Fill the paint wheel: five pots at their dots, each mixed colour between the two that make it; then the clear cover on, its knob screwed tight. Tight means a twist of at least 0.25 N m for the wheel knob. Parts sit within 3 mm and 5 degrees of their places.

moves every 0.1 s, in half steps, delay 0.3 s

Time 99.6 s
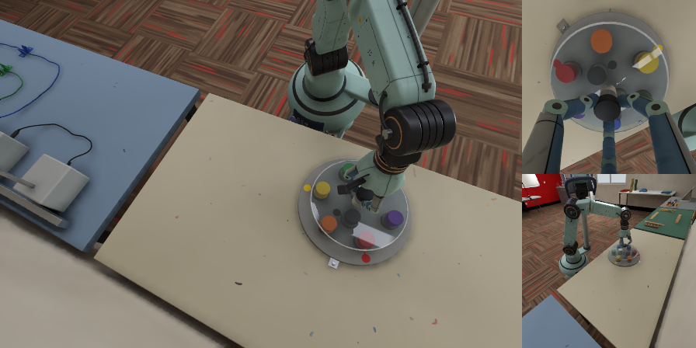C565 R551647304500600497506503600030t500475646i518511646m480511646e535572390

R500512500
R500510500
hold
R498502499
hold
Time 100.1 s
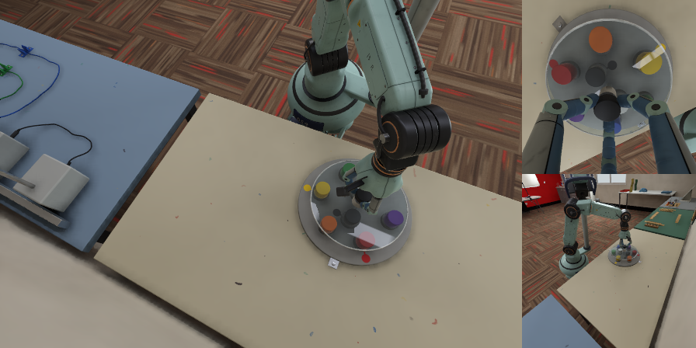C565 R551650304500600497506503600030t500475646i518511645m480511645e535573390

Rm516488492
R498502499500508500500i486488493
R500502500500550500500
R500502500500594500500
R500502500500612500500
R499502502502616501500
R499502502502618501500
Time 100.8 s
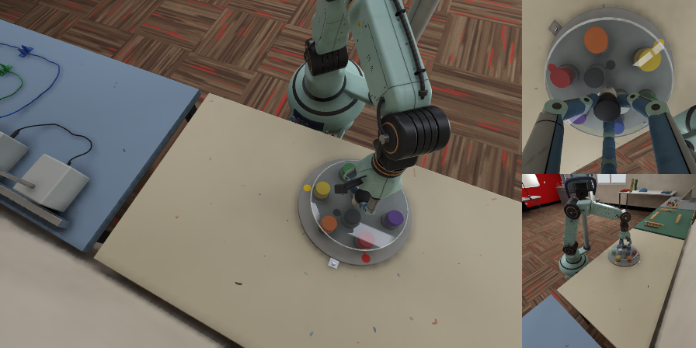C565 R551651304499600497522503597030t500475646i518510646m480511646e535573390

R499502502500620503500
R499502502500618503500
R497502500500618500500
R498502503500618500500
R498502503502618501500
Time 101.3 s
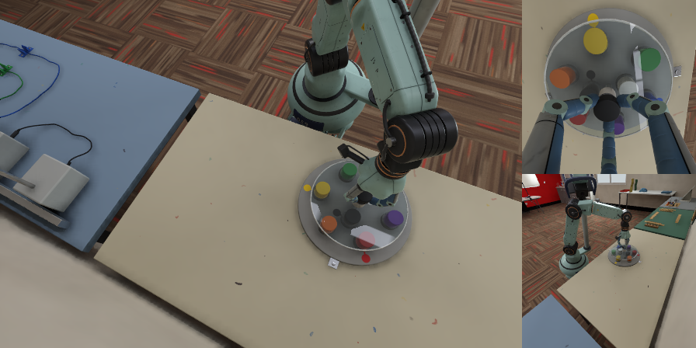C565 R552651304497600499596503526030t500475646i518510646m480511646e536573388

R498502503502618501500
R498502503502618501500
R498502503502618501500
R499502504502618501500
R499502504502618501500
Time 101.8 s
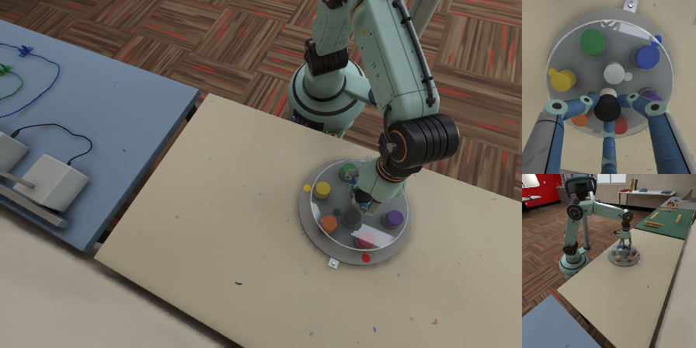C565 R552651304498600502566503425030t500476646i518511646m480512646e536574387

R499502504501618498500i486487491m516486491
R499502504501618498500
R500502503502616501500
R500502503502616501500
R502502504500618500500
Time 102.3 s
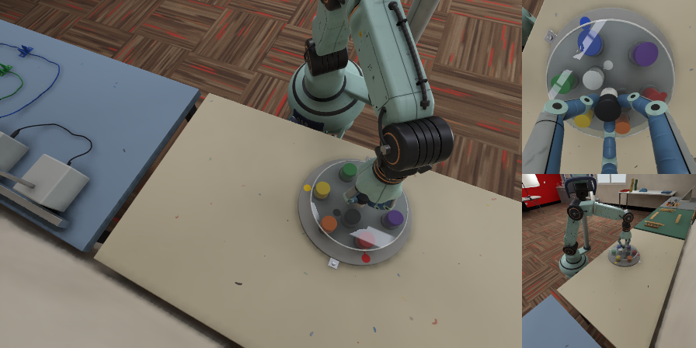C565 R551651303501600502462503407030t500476646i519511646m480513646e536574386

R500502503501618498500
R500502503501618498500i485489492
R502502501500618500500
R502502501500620500500
R502502501500618500500
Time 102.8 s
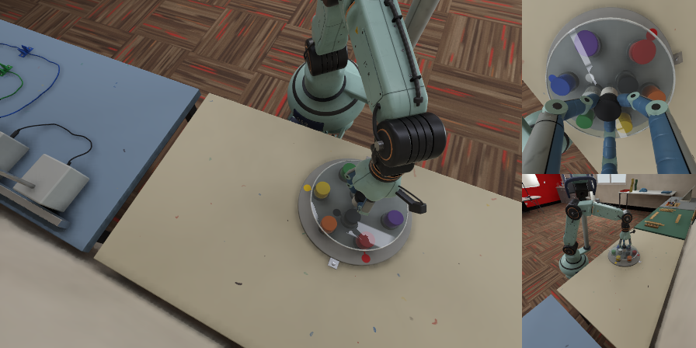C565 R551651303503600500400503491030t500476646i519510646m481512646e535574388

R502502501500612500500t500512495i488492494m511490494
R500502500500572500500t500504498i496497498m504496498
R500502500500532500500t500499500i501500500m499501500
R501502498500510500500t500497500i503502500m498502500
Rt500496500i504502500m496502500
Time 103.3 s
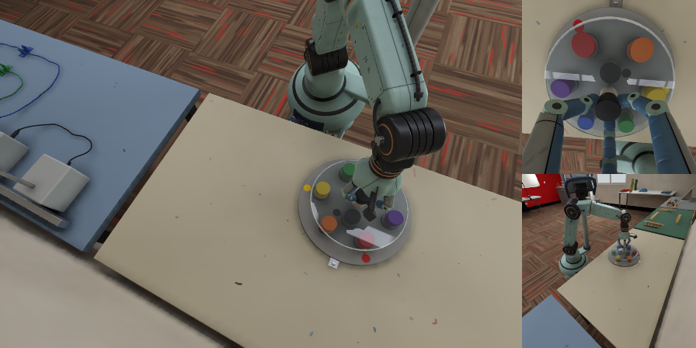C565 R551651304502600497446503584030t500475646i519510646m481512646e535573390

Ri503502500
Rt500499500
R499500502500492500500i503502500m497501500
R500500500500454500500t500499500
R500500500500414500500t500499501i502502501m497501501
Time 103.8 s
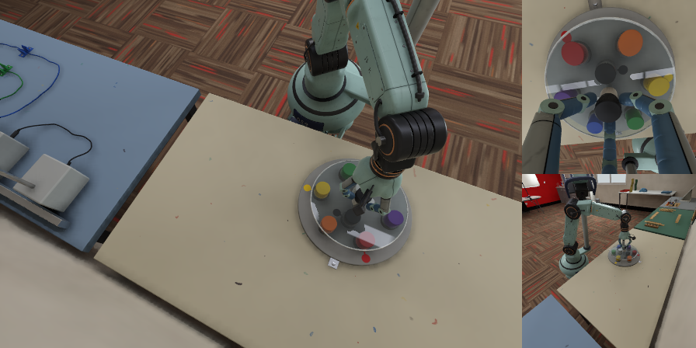C565 R551651304501600497459503591039t500471646i523513646m477515646e535573390

R500500500502396501500t500498501m498500501
R500500500502390501500
R500500497500390500500i501500500
R500498497500390500500
R500500500500390500500
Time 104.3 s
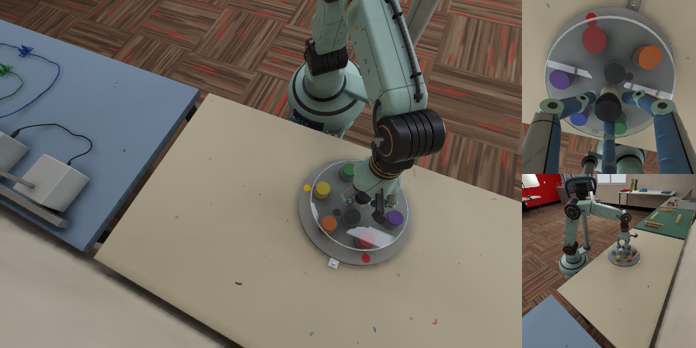C565 R551651304502600498417503556045t500470647i526515647m474516647e535573389

R502502501500392500500
R500500500500392500500
R501500498500390500500
R501500498500390500500
R500500500500388500500
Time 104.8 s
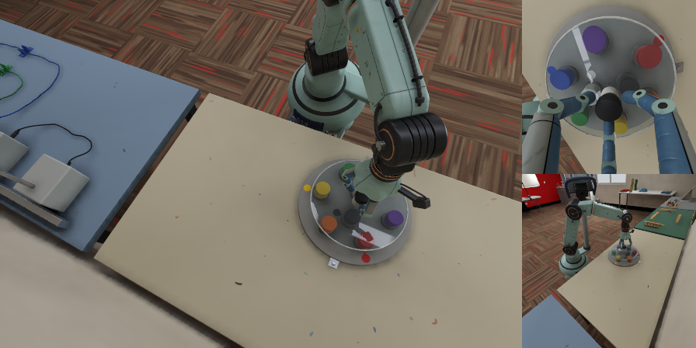C565 R551651304502600500409502458046t500469647i527515647m473515647e535574388

R500500500500392500500
R500500500498392499500
R501500498498390499500
R500500500498390499500
R500500500500392500500
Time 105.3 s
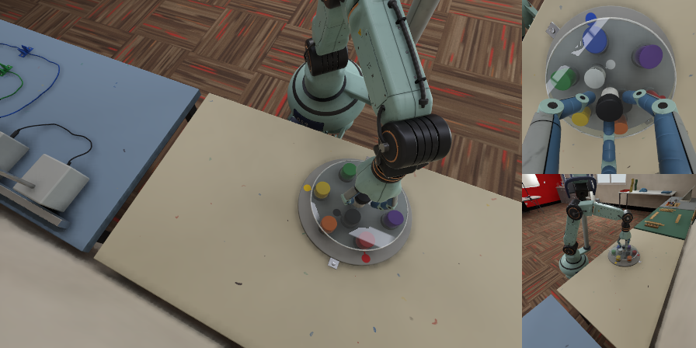C565 R551651304500600501491501400046t500469647i527515647m473515647e536574387

R500500500500390500500
R501500498498392499500
R500500500498392499500
R500500500500390500500
R502500501500390500500
